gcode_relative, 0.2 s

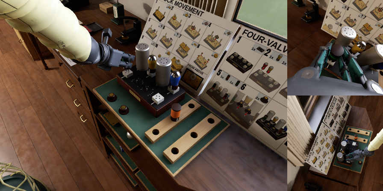R 827 -38 140, 71 31 -63, 41 -91 1, 31. Camera 553 -599 596, 37 58 -73, 84 -54 -1

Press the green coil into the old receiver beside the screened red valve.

G91 G1 X1.0 Y0.2 Z-6.8 A0.3 B0.0 C0.2 S21.1
